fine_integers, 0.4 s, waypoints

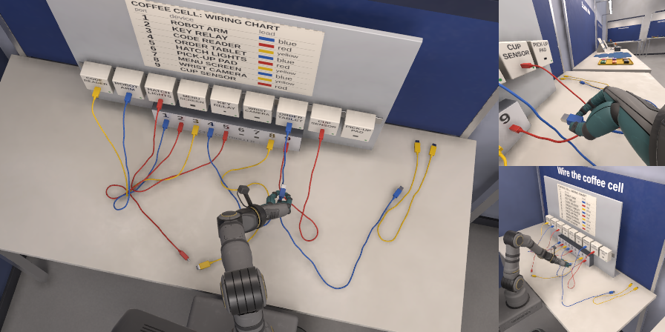R 481 6 113, 77 -3 -64, -4 -100 0, 4, tips 13 27 104, 13 50 105, 5 37 53. Base. Camera -87 -19 1755, 36 7 -93, 20 -98 0
48063,562,11305,28319,-557,13240,395,1326,2705,10428,1316,4971,10529,543,3749,5301,0,0,0

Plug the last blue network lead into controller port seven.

50567,10624,10078,28460,-124,13275,5,1423,3307,10228,1419,4445,10319,538,3750,5351,10,4,1
